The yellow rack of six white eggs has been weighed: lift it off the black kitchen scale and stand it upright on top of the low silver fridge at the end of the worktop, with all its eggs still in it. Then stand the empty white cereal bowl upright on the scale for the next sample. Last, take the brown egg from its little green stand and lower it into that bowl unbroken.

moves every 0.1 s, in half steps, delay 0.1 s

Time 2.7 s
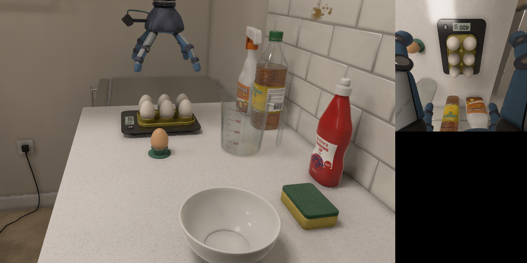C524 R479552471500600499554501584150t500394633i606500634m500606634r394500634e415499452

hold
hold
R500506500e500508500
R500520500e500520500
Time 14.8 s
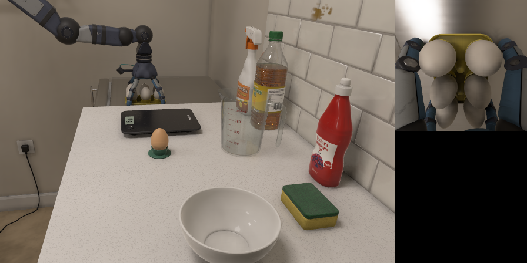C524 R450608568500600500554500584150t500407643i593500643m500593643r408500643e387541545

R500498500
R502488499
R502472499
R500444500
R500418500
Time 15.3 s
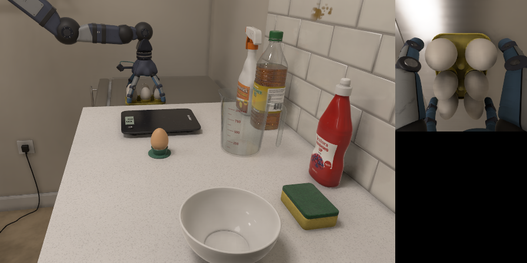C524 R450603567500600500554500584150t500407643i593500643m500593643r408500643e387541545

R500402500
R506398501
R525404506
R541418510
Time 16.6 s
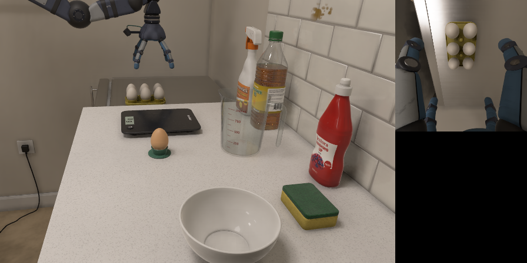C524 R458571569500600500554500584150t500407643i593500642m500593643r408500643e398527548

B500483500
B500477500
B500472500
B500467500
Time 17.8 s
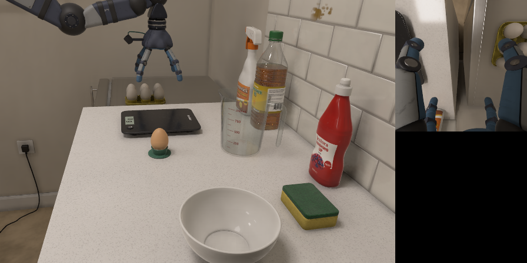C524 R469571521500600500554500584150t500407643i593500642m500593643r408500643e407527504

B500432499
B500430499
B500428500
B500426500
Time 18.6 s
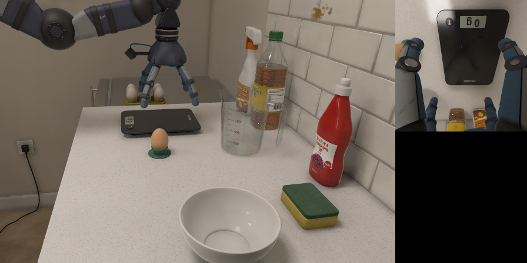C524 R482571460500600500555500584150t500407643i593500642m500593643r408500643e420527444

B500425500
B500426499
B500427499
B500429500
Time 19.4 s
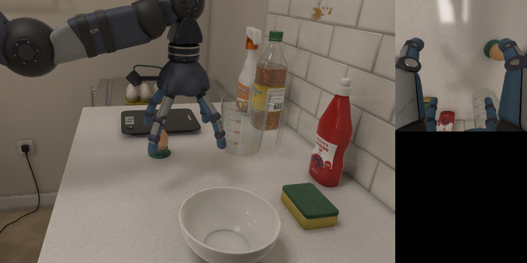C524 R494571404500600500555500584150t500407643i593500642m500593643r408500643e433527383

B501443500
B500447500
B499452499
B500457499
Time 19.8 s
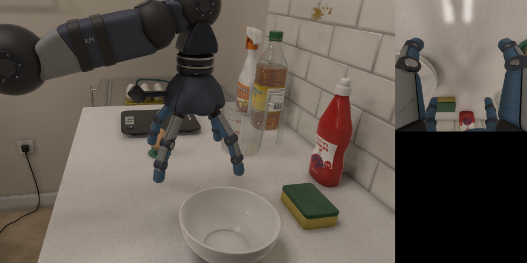C524 R500571377500600500555500584150t500407643i593500642m500593643r408500643e438527359

B500461500
B500466500
B500471500
B500477500
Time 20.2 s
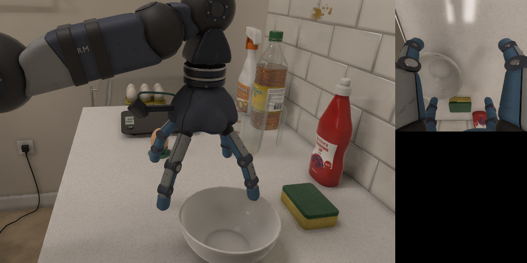C524 R503571361500600500555500584150t500407643i593500642m500593643r408500643e442527343

B500482500
B500488500
B500493500
hold
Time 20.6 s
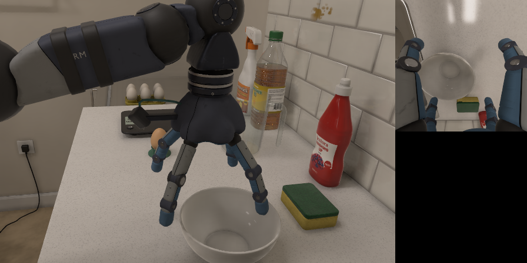C524 R505571354500600500555500584150t500407643i593500642m500593643r408500643e443527335

hold
hold
R509500495
R519500486
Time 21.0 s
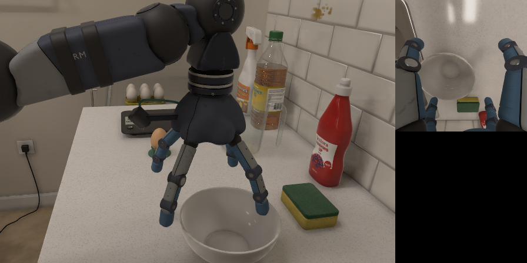C524 R505571354500600500555500584150t500407643i593500642m500593643r408500643e443527334

R535500473
R544500468
R540500473
R526500481
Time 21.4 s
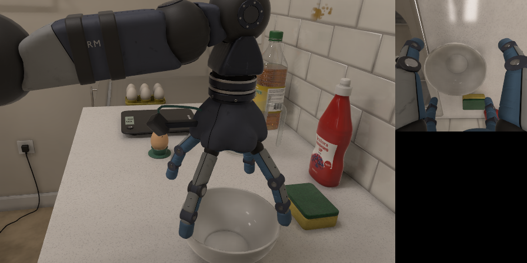C524 R512572349500600500555500584150t500407643i593500642m500593643r408500643e448521332

R514500492
hold
hold
hold
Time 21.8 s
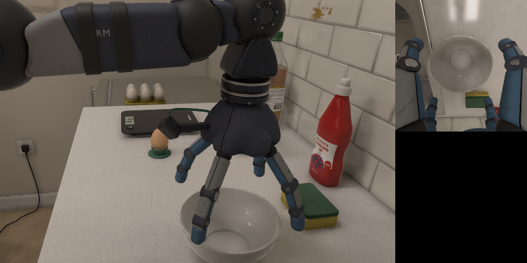C524 R515571347500600500555500584150t500407643i593500642m500593643r408500643e450517331

R497508499
R494518499
R493532500
R496540500
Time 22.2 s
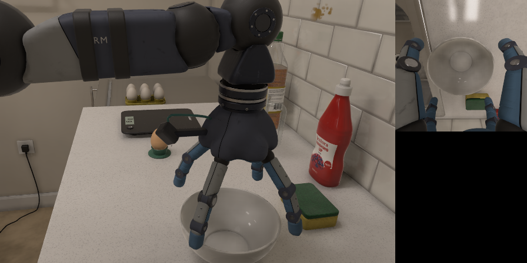C524 R514574347500600500555500584150t500407643i593500642m500593643r408500643e450518331

R498536501
R500524500
R500512500
hold
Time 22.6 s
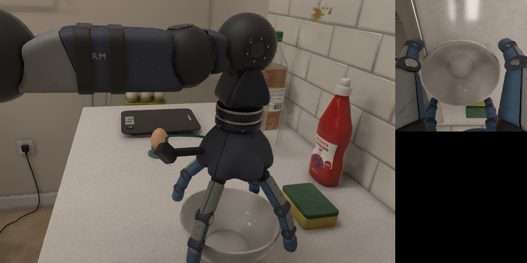C524 R514581347500600500555500584150t500407643i593500642m500593643r408500643e449520330

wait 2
Rt500506503i498500502m500496502r503500502
Rt500509504i494500504m500492504r506500504
Rt500512503i491500504m500489503r509500504
Rt500509501i489500502m500488502r511500502
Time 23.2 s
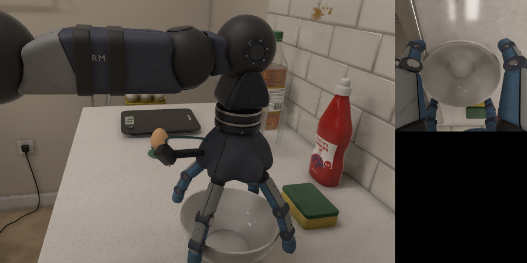C524 R514581347500600500555500584150t500412645i591500644m500590644r409500644e449520330

Rt500505500i488500501m500490501r512500501
Ri489500500r499500500
Rt500499500i500499500m500501500r497500500
Rt500494500i495500502m500493502r509500503
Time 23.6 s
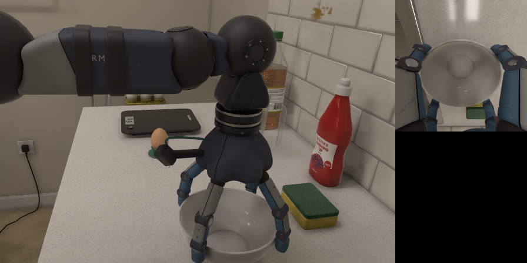C524 R513581347500600500555500584143t500420646i578500646m500579646r416500646e449520330

Rt500500501i489500503m500486503r521500504
Rt500505502i480500504m500479503r523500504
R500496500
R500488500t500506502i480501504m499484503r519502503
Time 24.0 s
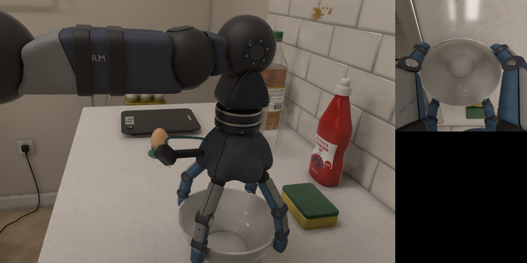C524 R514581347500600500555500584142t500417647i579499646m501575647r421498647e449520330

R500468500
R500446500
R498426501t500507502
R495418503
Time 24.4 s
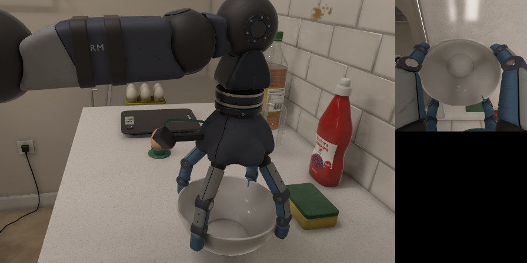C524 R513575347500600500555500584142t500416647i579499646m500574647r421498647e449520330

R495428503
R500448504
R505470504
hold
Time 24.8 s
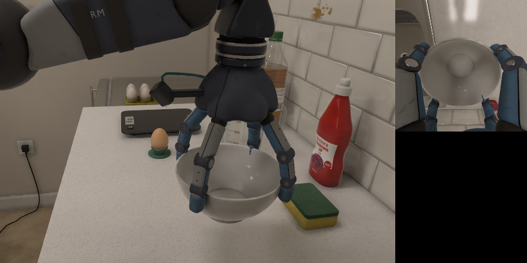C524 R513560348500600500555500584142t500417647i579499646m500574647r421498647e450517331

R500496500
hold
hold
B500502500
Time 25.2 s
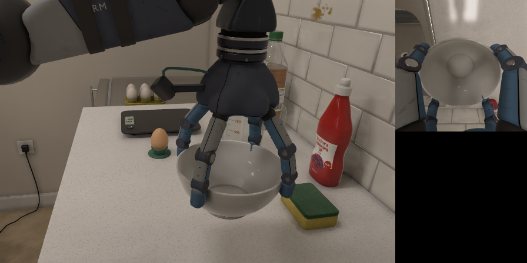C524 R513559348500600500555500584142t500417647i579499646m500575647r421498647e451515331

B500507500
B499516500
B499525500
B498533500
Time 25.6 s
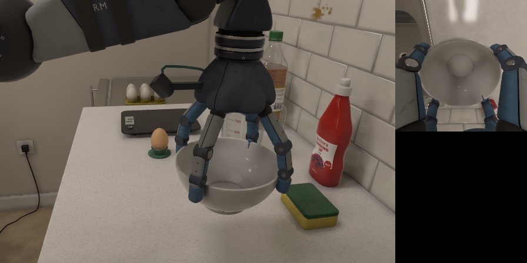C524 R512559351500600500555500584142t500417646i579499646m500574647r421498647e450515334

B498541500
B498548500
B497554500
B497559500
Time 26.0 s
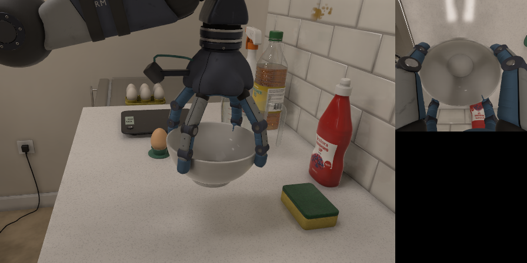C524 R507559370500600500555500584142t500417646i579499646m500574647r421498647e446515351

B497563500
B497567500
B496570500
B496572500
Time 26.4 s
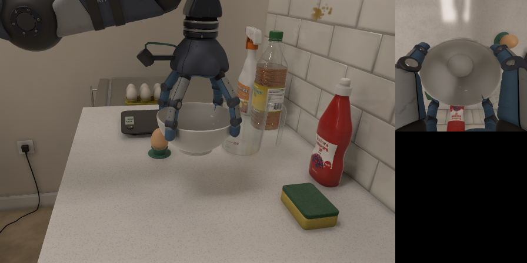C524 R500559396500600500555500584142t500417646i579499646m500574647r421498647e439515376

Rt501507502m500486502 B497572500
B497571500
B497569500
B496567500
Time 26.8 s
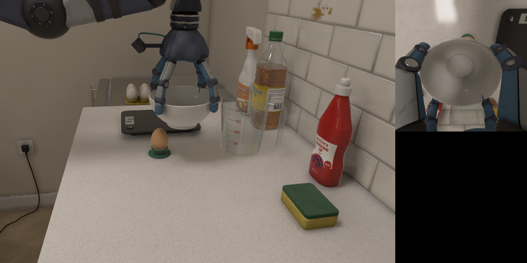C524 R494559423500600500555500584142t500417647i579499646m501575647r421499647e431515406

B497564500
B497559500
B497554500
Rr520501504 B497548500
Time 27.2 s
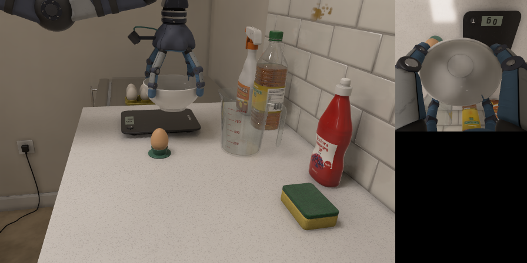C524 R486559452500600500555500584142t500417647i579499646m501575647r421499647e424516433

B498541501
B499533501
B499524500
B499516499
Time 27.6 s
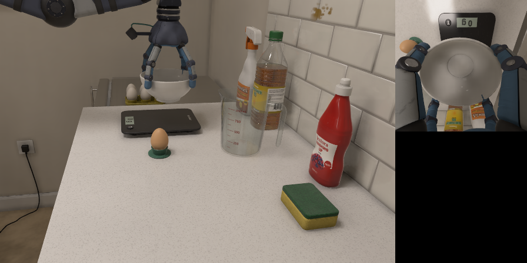C524 R482559468500600500555500584142t500417647i579499646m501575647r421498647e420515450

B500508500
hold
hold
hold
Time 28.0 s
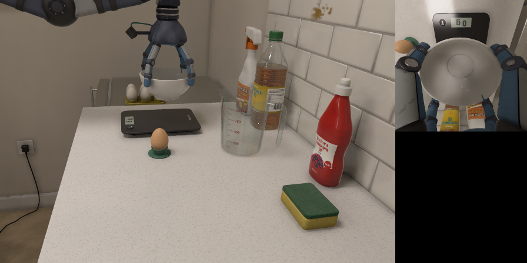C524 R481559471500600500555500584142t500417647i579499646m501575647r421498647e419515455

hold
R498510501t501506503i481501504
R497526502t501506503
R495548503t501507502
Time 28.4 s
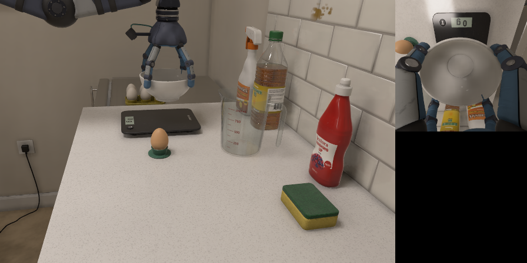C524 R481561471500600500555500584142t500416647i579499647m501574647r421498647e419516454

R496562505t501507502
R498560504t501507502
R501544502t501507502
R502526499t501507502
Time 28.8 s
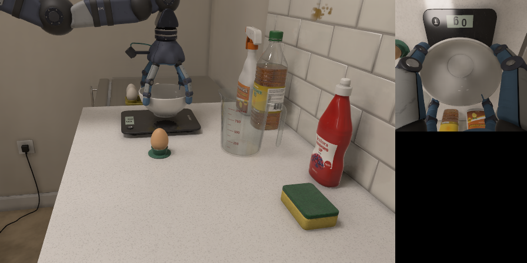C524 R480573472500600500555500584142t500416647i579499647m501574647r421498647e416521454

R500516500t501507502
Rt502507502
Rt502507502
Rt502507502
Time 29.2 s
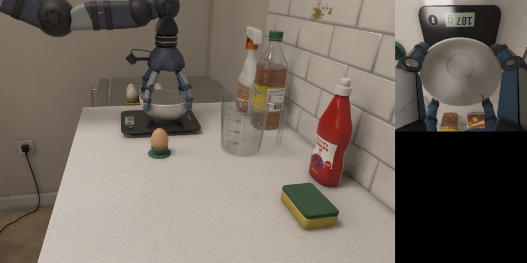C524 R480576472500600500555500584142t500416647i579499647m501574647r421498647e416522454

Rt502507502r520501504
R500502500t501504502i486501503m499490502r515501503
Rt500502501i495500502m500497501r505500502
Rt500500501i500500501m500501500r499500500
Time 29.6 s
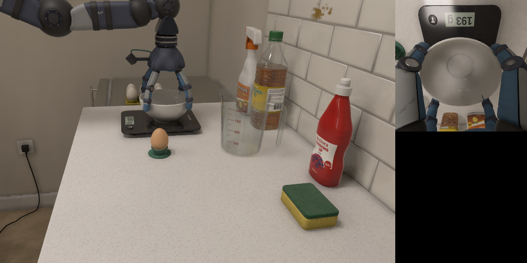C524 R480576472500600500555500584143t500415647i579499646m501574647r421498647e416522454

Rt500501500i501500500
Rt500499500
Ri500500501m500500501r500500501
R500500500t500497500i502500501m500502501r498500501
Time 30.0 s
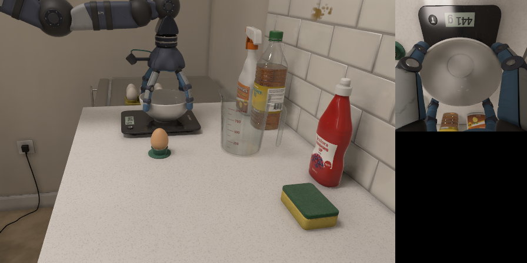C524 R480576472500600500555500584147t500414646i582499646m501577647r419498646e416522454

Rt500495498i506501499m500509500r493501499
Rt500494497i508501498m499513497r491502498
Rt500497498i506501498m499510497r494502498
Rt500501500i503501499r498501499
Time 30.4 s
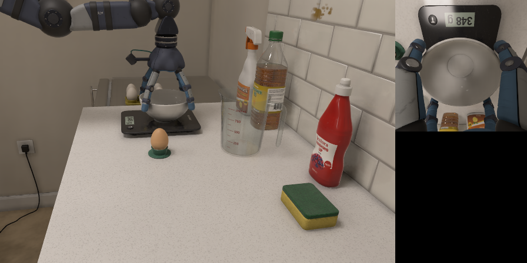C524 R480577472500600500555500584150t500408644i589499645m500587646r410499645e416522454

hold
hold
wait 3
R500498500
R500482500
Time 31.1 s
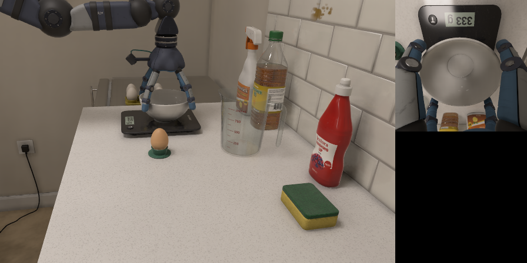C524 R480576472500600500555500584150t500410645i590500645m500590645r410500645e416522454

R500464500
R502456499
R500460500
R500476500
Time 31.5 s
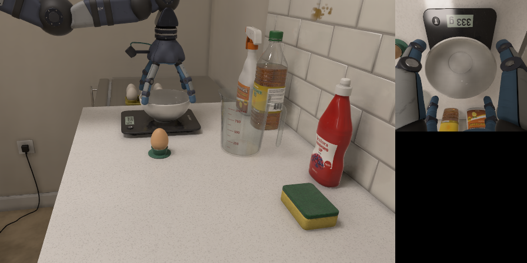C524 R480572472500600500555500584150t500410645i590500645m500590645r410500645e416521454

R500492500
hold
hold
hold
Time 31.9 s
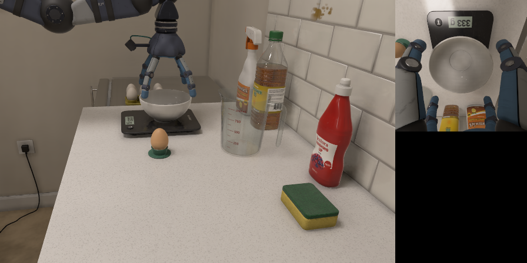C524 R480567472500600500555500584150t500410645i590500645m500590645r410500645e417519454

R500500486t500505502i495500502m500497502r503500502
R501500467t500508502i492500502m500493502r507500502
R500500439t500511502i489500502m500490502r510500502
R501500417t500509501i488500501m500489501r511500501
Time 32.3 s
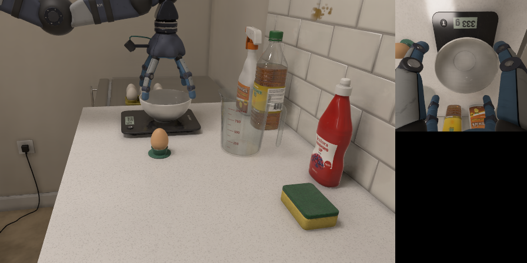C524 R480567469500600500555500584150t500414646i586500646m500588646r413500646e417520453

R505500403t500505500i489500500m500489500r511500500
R509502400t500504499i490500499m500489499r510500499
R511500399t500506499i490500499m500489499r510500499
R507500401t500508500i490500500m500490500r510500500
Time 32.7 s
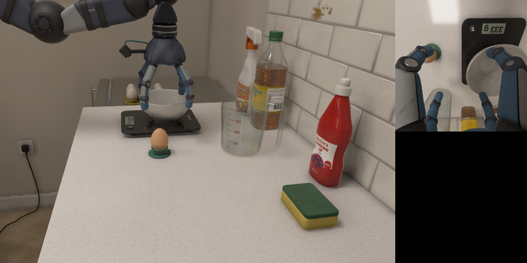C524 R481567449500600500555500584133t500424647i572500647m500573647r427500647e417524442

R501506403t500508500i489500500m500490500r511500500
R495512412t500508500i489500500m500489500r511500500
R491520440t500508500i488500500m500488500r512500500
R492524472t500509500i488500500m500488500r512500500
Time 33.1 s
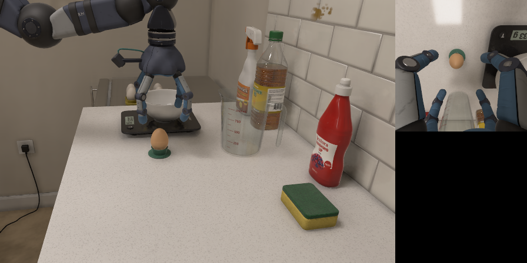C524 R481569427500600501555500584108t500435646i558500647m500559646r441500647e417524431

R494518494t500509500i488500500m500488500r512500500
Rt500509500i488500500m500488500r512500500
R500500500t500509500i494500500m500489500r511500500
Rt500509500i495500500m500495500r505500500
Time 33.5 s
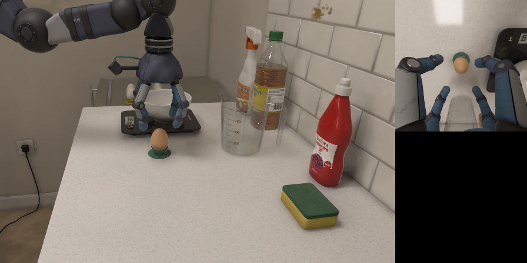C524 R480572425500600500555500584083t500446647i544500647m500545646r455500647e416527430

Rt500510500i496500500m500496500r504500500
Rt500510500
R500506500t500502500i495500499m500495499r506500499
R500518500t500507498i486500496m500486496r514500496
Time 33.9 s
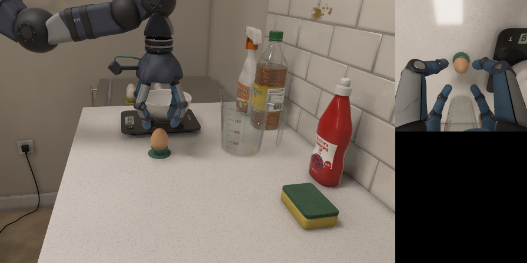C524 R480572425500600500555500584067t500457647i540500647m500540646r460500647e416527430

R497534499t500502500i499500500m500499500r501500500
R497554499t500503500i498500500m500498500r501500500
R497560499i507500502m500507502r493500502
R498548501
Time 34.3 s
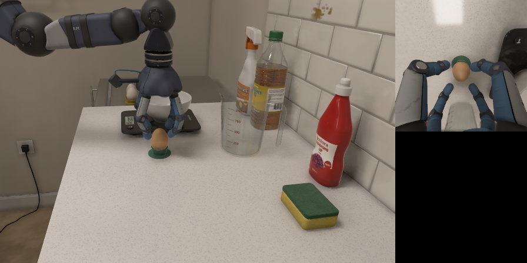C524 R480579425500600500555500584058t500460646i534500646m500535645r465500646e414529430

R498530501
hold
hold
hold
